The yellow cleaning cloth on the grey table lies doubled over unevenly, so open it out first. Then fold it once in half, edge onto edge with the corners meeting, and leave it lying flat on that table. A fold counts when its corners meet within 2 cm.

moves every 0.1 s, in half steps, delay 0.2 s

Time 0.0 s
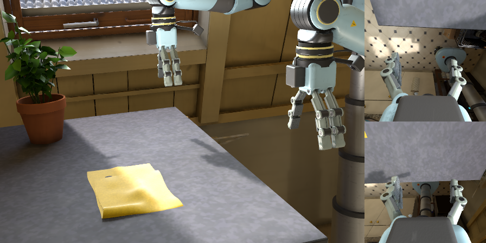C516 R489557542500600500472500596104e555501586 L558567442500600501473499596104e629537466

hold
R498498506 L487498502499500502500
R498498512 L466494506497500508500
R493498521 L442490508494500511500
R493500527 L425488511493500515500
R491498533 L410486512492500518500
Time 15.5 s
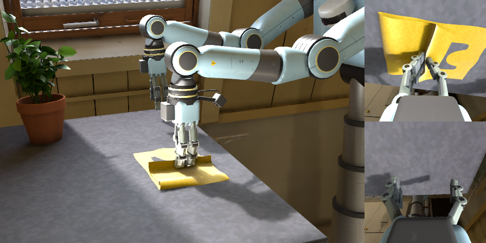C516 R480580570500600500472500596104e551540600 L498590478496600498459500591003e577538499

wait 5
L502498501
hold
hold
hold
L501482496496504499500
L503466492494506498500
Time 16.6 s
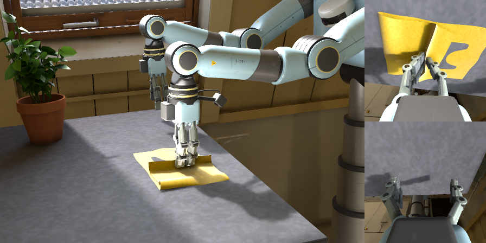C516 R480580570500600500472500596104e551540600 L498589478496600498459500591003e577538499

L506448489491508495500
L508440482491508495500
L512434470500506500500
L519436456511504506500
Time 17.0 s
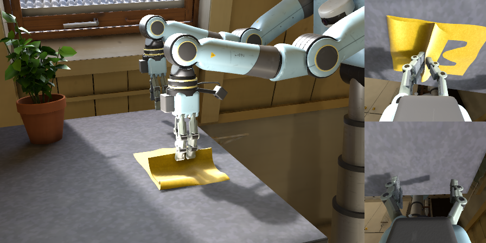C516 R480580570500600500472500596104e551540600 L498583477497600494463504593003e577537500

L523442444523502514500
L525452439530500518500
L525466439531500521500
L524480442532498523500
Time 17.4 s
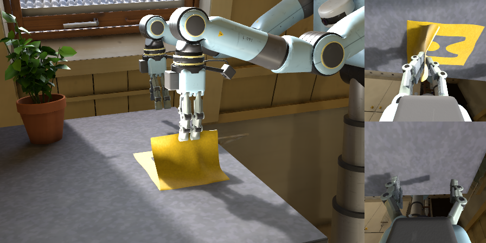C516 R480580570500600500472500596104e551540600 L502569467491600503466494594003e580535488

L523490444532496523500
L523496444532496523500
L524504442532496523500
L524512441530496525500
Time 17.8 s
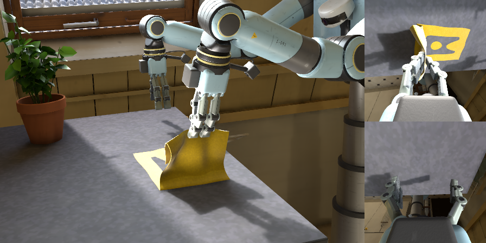C516 R480580570500600500472500596104e551540600 L507565454475594525467467589003e590536473

L526524435527494522500
L527536433523494518500
L526548435520492517500
L524556442513492517500
